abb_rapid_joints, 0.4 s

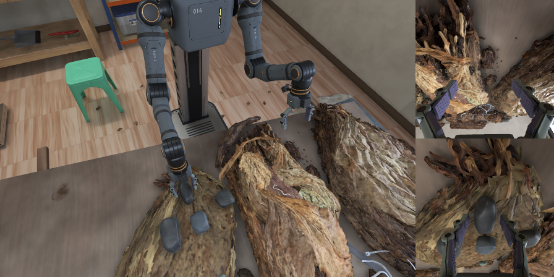R joints 37 12 70 11 -92 -6, 647 -301 66, 26 1 -97, -3 100 0, 66. L joints 28 0 102 -1 -109 0, 591 216 161, 37 0 -93, 0 100 0, 106. Torso joints 647. Camera 955 -349 896, -50 22 -84, 39 92 2
T_ROB_R: MoveAbsJ [36.7,11.5,70.2,11.3,-92.1,-5.7], vmax, fine, tool0;
T_ROB_R: g_MoveTo 65.8;
T_ROB_L: MoveAbsJ [28.2,-0.4,102.2,-0.6,-108.6,-0.2], vmax, fine, tool0;
T_ROB_L: g_MoveTo 106.0;
Set_torso [647.4];

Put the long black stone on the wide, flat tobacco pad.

T_ROB_R: MoveAbsJ [39.7,13.7,82.7,13.5,-107.4,-3.6], vmax, fine, tool0;
T_ROB_R: g_MoveTo 105.8;
